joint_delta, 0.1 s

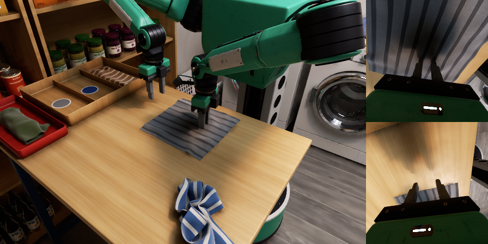R joints 124 42 -127 137 -81 64 -7, 382 -177 57, -1 0 -100, -100 -3 0, 47. L joints 112 18 -118 130 94 -61 31, 368 36 13, 0 0 -100, -96 -26 0, 22. Torso joints 554. Base. Camera 968 486 551, -60 -55 -58, -67 74 -1

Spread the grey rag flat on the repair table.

L501505496518490502525501 B500500500
